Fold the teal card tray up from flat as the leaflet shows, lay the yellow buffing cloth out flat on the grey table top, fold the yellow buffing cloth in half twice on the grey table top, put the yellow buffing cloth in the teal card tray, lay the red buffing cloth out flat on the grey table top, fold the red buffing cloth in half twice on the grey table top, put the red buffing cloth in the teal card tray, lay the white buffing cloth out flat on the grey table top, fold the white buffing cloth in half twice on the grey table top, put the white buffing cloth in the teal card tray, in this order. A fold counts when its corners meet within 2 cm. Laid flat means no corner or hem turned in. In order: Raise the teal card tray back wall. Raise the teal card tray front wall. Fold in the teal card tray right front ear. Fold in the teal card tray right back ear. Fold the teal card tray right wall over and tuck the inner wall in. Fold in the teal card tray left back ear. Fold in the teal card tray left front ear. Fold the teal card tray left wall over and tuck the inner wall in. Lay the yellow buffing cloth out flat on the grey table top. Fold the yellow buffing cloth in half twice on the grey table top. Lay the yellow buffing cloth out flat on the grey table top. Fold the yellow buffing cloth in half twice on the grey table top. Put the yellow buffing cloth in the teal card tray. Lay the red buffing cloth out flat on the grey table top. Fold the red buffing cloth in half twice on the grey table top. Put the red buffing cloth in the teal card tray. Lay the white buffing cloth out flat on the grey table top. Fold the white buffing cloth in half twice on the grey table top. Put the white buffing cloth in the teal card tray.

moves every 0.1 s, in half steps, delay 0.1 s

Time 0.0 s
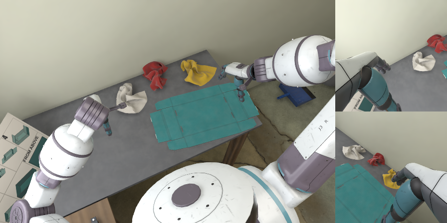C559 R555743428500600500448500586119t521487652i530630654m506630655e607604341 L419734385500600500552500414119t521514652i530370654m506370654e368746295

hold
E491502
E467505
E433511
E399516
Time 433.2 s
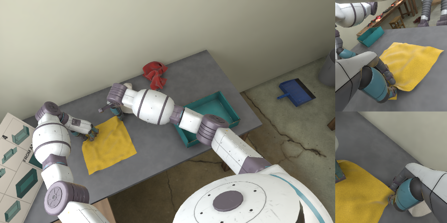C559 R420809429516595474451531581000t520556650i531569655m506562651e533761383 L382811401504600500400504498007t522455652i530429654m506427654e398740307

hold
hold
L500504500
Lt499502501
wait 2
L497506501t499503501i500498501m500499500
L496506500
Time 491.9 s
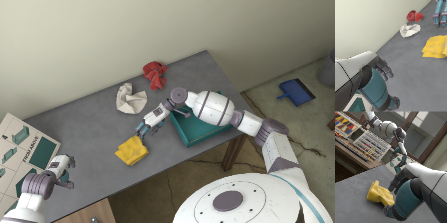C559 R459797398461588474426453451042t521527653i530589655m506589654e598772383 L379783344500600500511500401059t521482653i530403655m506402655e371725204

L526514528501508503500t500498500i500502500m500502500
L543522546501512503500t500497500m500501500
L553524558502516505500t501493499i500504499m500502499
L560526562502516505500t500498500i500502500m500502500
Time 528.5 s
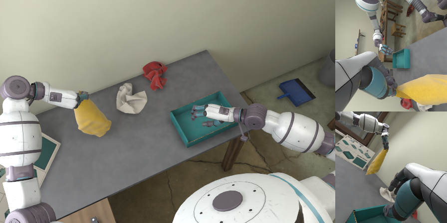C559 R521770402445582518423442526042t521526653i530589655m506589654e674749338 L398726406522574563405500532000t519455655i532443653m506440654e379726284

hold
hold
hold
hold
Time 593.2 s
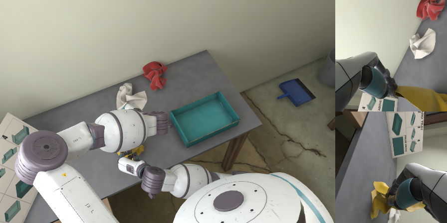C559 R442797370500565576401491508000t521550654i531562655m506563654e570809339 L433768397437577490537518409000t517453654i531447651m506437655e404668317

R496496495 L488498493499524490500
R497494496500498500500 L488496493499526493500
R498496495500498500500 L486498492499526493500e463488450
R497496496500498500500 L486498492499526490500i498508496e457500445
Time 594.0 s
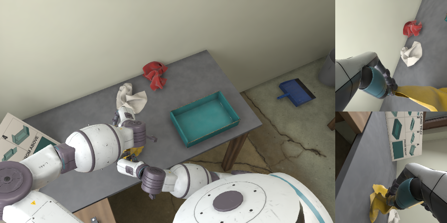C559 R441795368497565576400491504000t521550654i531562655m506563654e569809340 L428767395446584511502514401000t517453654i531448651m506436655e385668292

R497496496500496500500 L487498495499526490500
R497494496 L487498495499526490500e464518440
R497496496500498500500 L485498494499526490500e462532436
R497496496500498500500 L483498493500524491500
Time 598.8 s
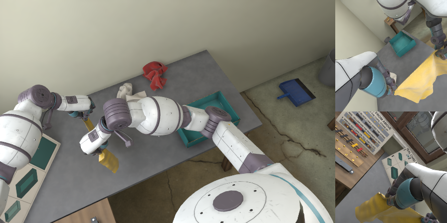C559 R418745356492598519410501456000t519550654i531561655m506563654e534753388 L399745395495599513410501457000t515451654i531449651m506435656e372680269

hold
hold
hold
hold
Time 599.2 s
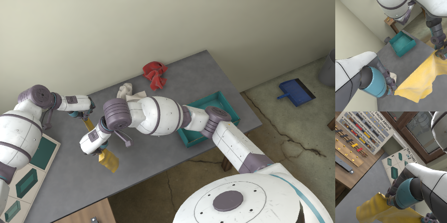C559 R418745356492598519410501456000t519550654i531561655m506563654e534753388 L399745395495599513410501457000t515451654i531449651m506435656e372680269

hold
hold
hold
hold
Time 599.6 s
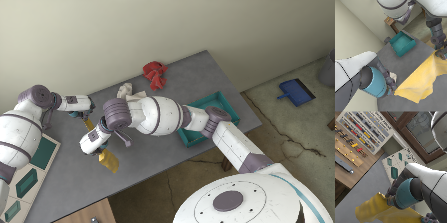C559 R418745356492598519410501456000t519550654i531561655m506563654e534753388 L399745395495599513410501457000t515451654i531449651m506435656e372680269

hold
hold
hold
hold
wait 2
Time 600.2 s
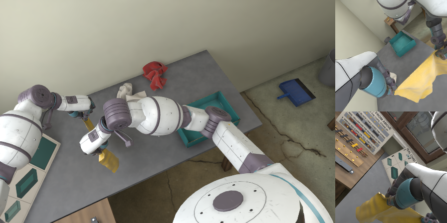C559 R418745356492598519410501456000t519550654i531561655m506563654e534753388 L399745395495599513410501457000t515451654i531449651m506435656e372680269

hold
R504514497 L502512501
R505530498499500502500 L506524501499498502500
R511546501 L511538501
R517554507501500503500 L518540505498498504500
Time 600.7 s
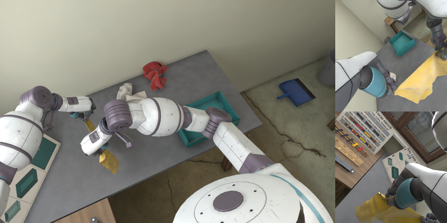C559 R419748356491598518410500456000t519550654i531561655m506563654e535755388 L400747394494599513410501457000t515451654i531449651m506435656e372681269

R534548514500500504500 L534538514497498505500e508496523
R550536521496500507500 L551530523496500507500
R562524529496500507500 L562520529498500508500
R562522532496500507500 L563520530496500507500
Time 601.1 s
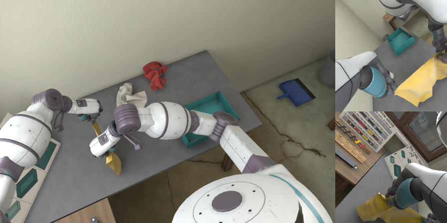C559 R425757358488598518410497456000t519550654i531561655m506563654e546762387 L406755397491599511410497456000t515451654i531449651m506435656e373681274

R557526529496500507500 L557524529496500507500e522488548
R552534526497500505500 L552534526497500505500
R550540525498500504500 L547540526499500506500
R548546524498500504500 L547546523e521504545
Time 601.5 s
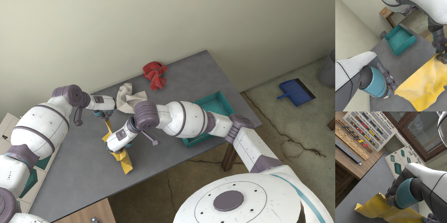C559 R437762364483597515411491456000t519550654i531561655m506563654e563768387 L418760403486599508411491456000t515451654i531449651m506435656e378679284

R547548523497500505500 L546548525498500504500
R545550522497500505500 L546548525497500505500
R545546522497500505500 L546548525499502506500
R547546523 L544548524500502504500e525510546
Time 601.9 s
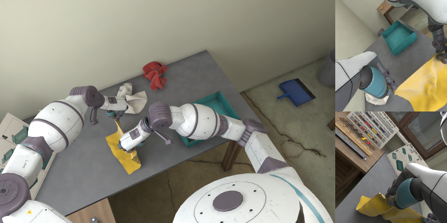C559 R446772369480597514411488456000t519550654i531561655m506563654e579774384 L428770408483598506411487456000t515451654i531449651m506435656e382681293

R547546523498500504500 L543548521498500504500
R548546521497500505500 L545548522498500504500
R547546523 L547548523499500506500
R545546522496500503500 L547546523e532508545
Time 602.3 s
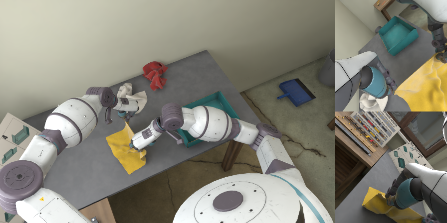C559 R457783375476596512412483456000t519550654i531561655m506563654e597777379 L438782413480598504412483456000t515451654i531449651m506435656e390685305

R545546522498500499500 L546544520
R546546520 L546546520
R547546519502500496500 L543550521
R548544521502502496500 L542548523e531524540
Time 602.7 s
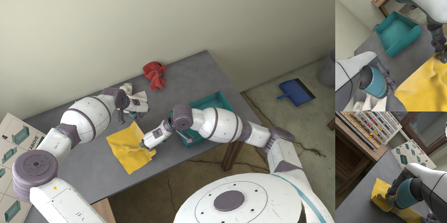C559 R466791378476596511412483456000t519550654i531561655m506563654e606777375 L447790417478597504412482456000t515451654i531449651m506435656e395687312

R548544521502502496500 L544548524
R546544520502500496500 L546548525
R544542524502500496500 L544544524
R541544520502500496500 L542546518e534526534
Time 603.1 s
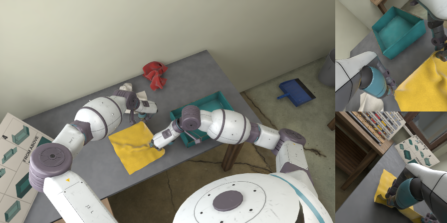C559 R476801383478597513411486456000t519550654i531561655m506563654e617776373 L457800422478597504412482456000t515451654i531448651m506435656e401693320

R534536516502500496500 L535538515
R526526512 L527528510
R513514505501500498500 L512516504
hold
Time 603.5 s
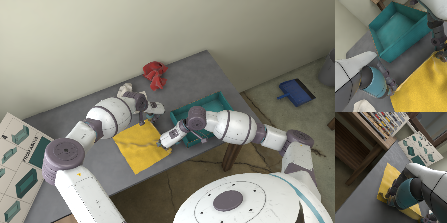C559 R483808387480597514411488456000t519550654i531561655m506563654e623775370 L464808425478597504412482456000t515451654i531449651m506435656e407698325

hold
hold
R506496501499500502500 L507498504499502502500
R513494505497500505500 L515494506498502504500e511502508
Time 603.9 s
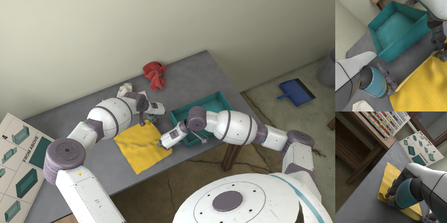C559 R483809387481597514411489456000t519550654i531561655m506563654e624775370 L465809425478597505412482456000t515451654i531449651m506435656e408698326

R523492508493502508500 L523490508497502505500e516506513
R527490510493502510500 L527488510496500507500
R523492508494500511500 L526490507496500507500
R516492509496500507500 L519490508499502506500
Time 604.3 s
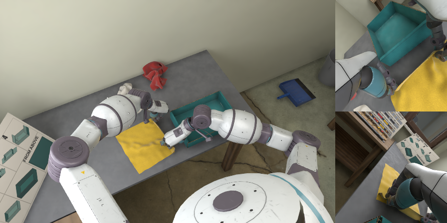C559 R487807388476597511411483457000t519550654i531561655m506563654e629773368 L469808426475597503412478457000t515451654i531448651m506435656e411699328

R510498503498502504500 L509496505
hold
R500500500500500500500
hold
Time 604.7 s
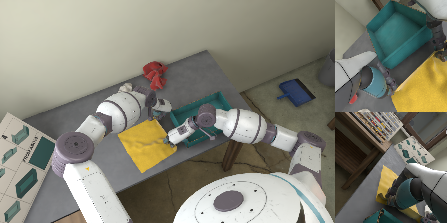C559 R489806389473596510412479458000t519550654i531561655m506563654e632772367 L471806427472596503412476458000t515451654i531448651m506435656e413697330

Ri498482492 Li498506497
Rt504522492i498489495m500495497 Lt508478492i498501499m500508495
R501500498t503511496i499496498m500498499 L501498498t507488497i499494502m500505497
R503498499t503499499i501508501m500504500 L503498499498500499500t506500499i500489502m500499498
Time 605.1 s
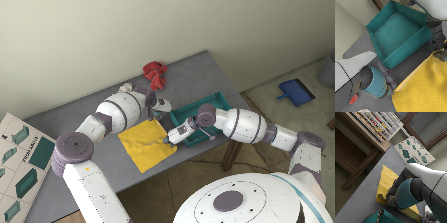C559 R489806389473596510412479458000t519550654i529562655m506563654e632772367 L471806427472596503412476458000t515450653i531446652m506434656e413697330

R505496503t503501499i501502500m500501500 L503498499t507499500i500490502m501502498
R505496503t503498499i500504499m500504500 L504498500t508503500i499487502m501499498
R507492504t502498500 L505494503t507502500i499492501m500499499
R511476504t502494500i500506499m500505500 L511480508500498500500t505505500i499491500m500495500
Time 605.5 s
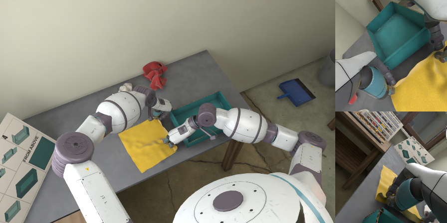C559 R490806389473596510412479458000t521549653i530567655m506566654e633771367 L472806427473596502412476458000t520451653i530433654m506434654e413697330

R518462505t500496500i500504500m500503500 L514466512t500503500i500498500m500497501
R519456503498508504500t499495500i500505500m500505500 L504456502502492496500t498505500i500498500m500495501
R516458500495516504500i500502500m500503500 L485454485503486490500t497503500
R510462494493522505500t499495500i500505500m500505500 L471448473505480487500t498506500i500496500m500494500e450460457
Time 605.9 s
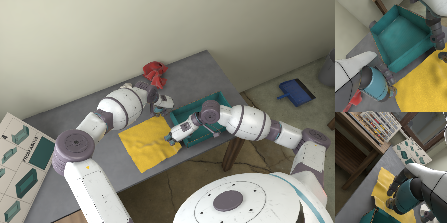C559 R494798390472595510411477461009t522543653i530573654m506572654e638766367 L473799428474597501414478455008t523456653i529427655m506428655e411692328

R505464491492524507500t500498500i500502501m500503500 L468448467506478485500t499502500i500499500m500498500
R507466492491524509500t500495500i500505501m500505500 L469450465506478485500t500504500i500497500m500496500
R508466493492526507500t500498500i500502500m500502500 L469452465504478484500t500502500m500498500e447464442
R509468491492526507500t500495500i500505500m500505500 L468452467504478484500t500505500i500495500m500495500
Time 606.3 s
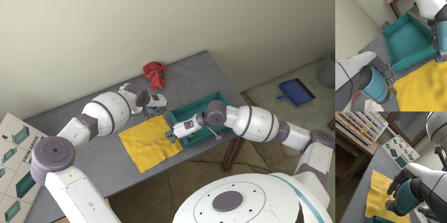C559 R495791389469595509407472477016t521540653i530577655m506577654e642765365 L468789422483598502419487442015t521460653i529424655m506424655e403685320

R509468491493524508500t500498500i500502500m500502500 L468454467504478484500t500501500i500498500m500499500
R507474492494520506500t500495500i500504500m500504500 L472464471503482486500t500504500i500496500m500496500e465474451
R504480497495516504500t500493500i500506500m500506500 L479472480503486490500t500506500i500494500m500494500
R503490499t500491500i500509500m500509500 L489488492t500510500i500491500m500491500
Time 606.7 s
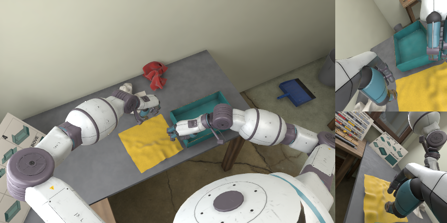C559 R497784387466594509406467495025t521535653i530581655m506581654e647763361 L462780416493600504428498431022t521463653i529420654m506420654e394678308

Rt500490500i500510500m500510500 L498496499t500511500i500490500m500490500
Lt500508500i500492500m500492500
hold
hold
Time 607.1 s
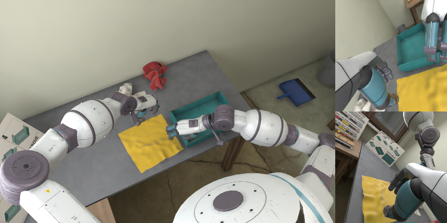C559 R497783387466594509406466498047t521524653i530592655m506592654e648763361 L461778414495600504430500428046t521475653i529409654m506409654e392676306

R500500500
R500502500e501492498 L500502500e500502500
L500504500
R500504500e502484492 Le504492502
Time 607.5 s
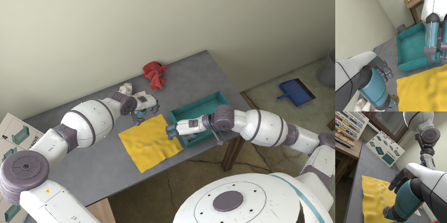C559 R497783387466594510406466498049t521523653i530593655m506593654e648763361 L461778414495600504430499428049t521477653i529407654m506407655e392676306

Re501480489 Le506488506
Re502472488 Le507484504
Re501472485 Le508488507
Re501470485 L500504500e509484505
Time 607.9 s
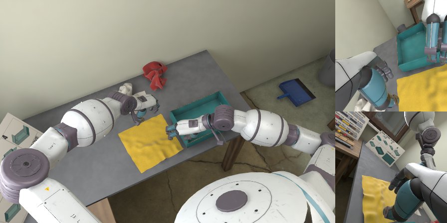C559 R497784387466594510406466498049t521523653i530593655m506593654e648759359 L461778414495600504430499428049t521477653i529407654m506407655e393674307

Re501470485 Le511484506
Re500470487 L501504498e510488503
Re500470487 L500498500e511486501
R500498500e499474488 Le509488500
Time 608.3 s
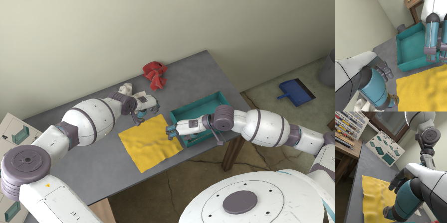C559 R497784387466593510406466498049t521523653i530593655m506593654e649751355 L461778414495600504430499428049t521477653i529407654m506407655e396670308

Re499478490 L500500500e507490499
R500498500 L500498500
hold
hold
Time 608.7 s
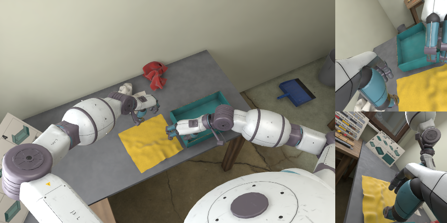C559 R497783387466593510406466498049t521523653i530593655m506593654e648748354 L461778415495600504430500428049t521477653i529407654m506407655e397669308

hold
hold
L500500500
hold
R500500500500504500500t500499500i500501500m500501500 L498500495501496498500t500501500
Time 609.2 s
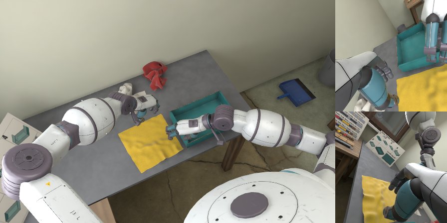C559 R497783387466594510406466498049t521523653i530593655m506593654e648748354 L461778414495600504430499428049t521477653i529407654m506407655e397669308

R500502500498508499500t501500500i499500500 L496502486501492498500t501500500
R499506497498514499500t500498500i500502500m500502500 L491506475501488498500t500502500i500498500m500498500
R500506496496518498500t500499500i500501500m500501500 L487508466501482498500t500501500i501500500m500499500e496462486
R498508495496520498500t500497500i500503500m500502500 L485510460502480496500t500503500i500498500m500498500e495460484
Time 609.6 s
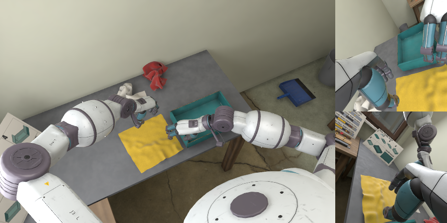C559 R497784387467594510406466504051t521523653i529593655m506594654e648750352 L460779412496600505434501425050t521477653i529406655m506406655e396666307

R497508496496522498500i500502500 L485510460502480496500i500498500m500498500e493464483
R498514495495522497500t500497500i500502500m500503500 L487514457500480496500t500503500i500497500m500497500e479494472
R499510497496522498500m500502500 L487514457500478496500e455538448
R497508496497522496500t500498500i500502500m500502500 L484510457502478496500t500503500i500497500m500498500
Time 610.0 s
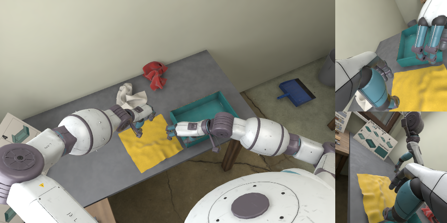C559 R497787386470595512408468521057t521519653i530596655m506597654e645759344 L457782402498600505447503415056t521480653i530404655m506403655e391663299

R496508495497522496500i500502500 L482510458504478497500i500498500
R497514494496522495500t500497500i500503500m500502500 L485516456502478496500t500503500i500498500m500498500
R499510497497522496500 L486512458502478496500
R499508497497522496500t500497500i500502500m500503500 L487510461502478496500t500502500i500498500m500498500
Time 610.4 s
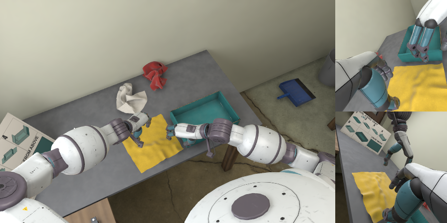C559 R496789385474596513412471537062t521517653i530599655m506599654e641767337 L453784393500600506462506408061t521483653i530401654m506401655e381677285

R498510495496522498500m500502500 L485512460502478496500i500498500m500498500
R498512495496524498500t500498500i500502500m500502500 L486512458502478496500t500502500i500497500m500497500
R500512496497524496500i500502500 L489514458502480496500m500498500
R501514494497520496500t501498500i500503500m500502500 L494516456504480497500t500503500i500498500m500498500
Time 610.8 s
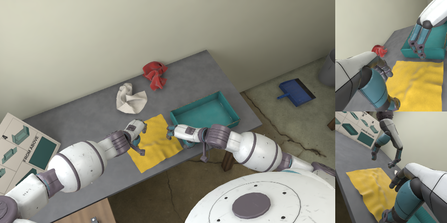C559 R497790385477596514418473550066t521515653i530601654m506601654e637773331 L451786386501600507476507403065t521485653i530399654m506399655e377686276

R502516492497518496500i500502500 L502522455503478499500e489550458
R502518492497518496500t500498500i500502500m500502500 L508528456504478500500t501502500i500498500m500498500
R502520492497518496500m500502500 L514530458504478500500
R502522492497516496500t500497500i500502500m500502500 L513530455504478502500t500502500i500498500m500498500
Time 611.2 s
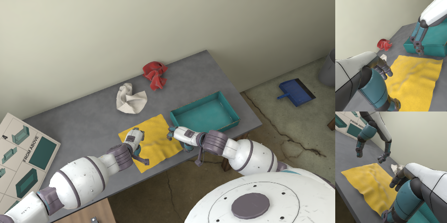C559 R497794384481597514425476562070t521513653i530603655m506603654e631779324 L451790377501599510492510401070t521487653i530397654m506397655e374697266

R503524490499516497500t500498500m500502500 L513530455504478502500t500502500e503546477
R503524490499516497500t500498500i500502500m500502500 L513528455504478502500t500503500i500498500m500498500
R503524490497516496500 L515528456504478500500t500502500i500498500
R503524490497516496500t500498500i500502500m500502500 L515530456504478500500t500502500i500498500m500498500
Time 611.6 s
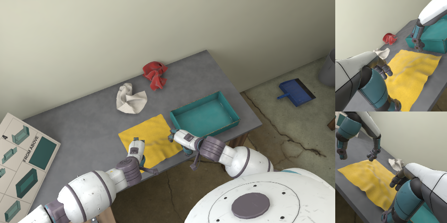C559 R498798382485598515433479571074t521511653i530605655m506605654e627784316 L453796367499599513508513401074t521489653i530395654m506395655e375707260

R503522490499518497500 L515530456504478502500i500498500m500498500e509546487
R502522492499516497500t500497500i500502500m500502500 L514528458504478502500t500502500i500498500m500498500
R501524494499514497500t500498500 L514528462504480502500
R502530496499512497500 L511532472504486502500
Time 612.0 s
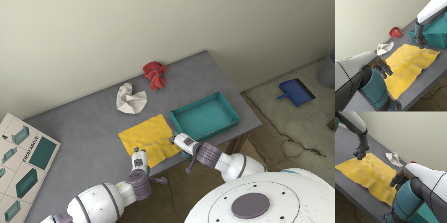C559 R499803380488598515442481579078t521509653i530607655m506607654e623788308 L456802358497599515524516404078t521491653i530392655m506392654e377717256

R501536498 L508538486e510526503
R500534500 L503538495500498500500
R500528500 L503530499
R500518500 L503518499
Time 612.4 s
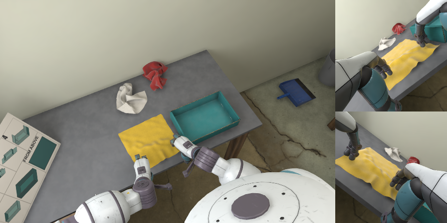C559 R499810379490598515446482582080t521508653i530608655m506608654e621790304 L458809354495598517530518406080t521492653i530392655m506392654e379724256

L500508500
hold
hold
hold
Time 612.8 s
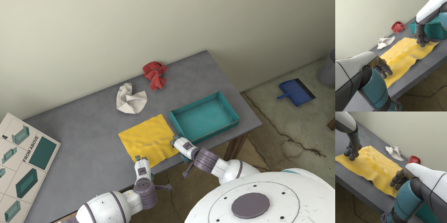C559 R499812379490598515446482582080t521508653i530608655m506608654e621790303 L458812354495598517530517406080t521492653i530392655m506392654e379725255

hold
R500502500
L500502500
R500502500
R500502500 L500504500
hold
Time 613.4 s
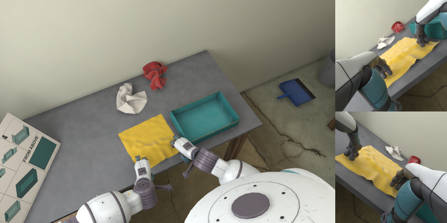C559 R499813379490598515446482582080t521508653i530608655m506608654e621790303 L458812354495598517530517406080t521492653i530392655m506392654e379725255

R500502500
hold
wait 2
R501502498 L500504500
R502504496498500499500 L500508500499500502500
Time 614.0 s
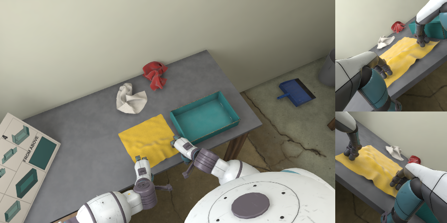C559 R499813379490598515446482582080t521508653i530608655m506608654e621790303 L458813354495598517530517406080t521492653i530392655m506392654e380725255

hold
hold
R501502498 L499502497
L500502496m500499500
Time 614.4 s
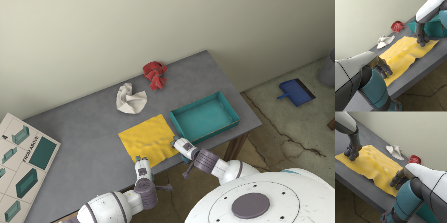C559 R499813379490598514446483582081t521508653i530608655m505609654e621790302 L458813354494598516530517406080t521492653i530392655m506392654e380726256

R501502494 L501502494
R501502489 L499502493
R500504487502500501500 L499504488502500501500m500501500
R500504484505500503500t500501500m501498501 L499504486504500500500t500499500i500501500m500502500
